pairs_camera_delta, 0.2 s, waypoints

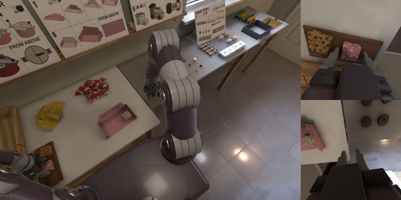R 10 -22 884, 0 54 84, 77 -53 34, 30. L -572 364 738, 1 54 84, 57 69 -44, 72. Base. Camera 863, 0 -54 -84

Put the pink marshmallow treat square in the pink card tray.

R: position x=+0 y=+0 z=+0 rotation rx=-0.1 ry=-0.1 rz=+0.0 | L: position x=+0 y=+6 z=+9 rotation rx=+0.0 ry=-0.5 rz=+0.0 | base forward=+0 left=+0 turn_left=+0.0
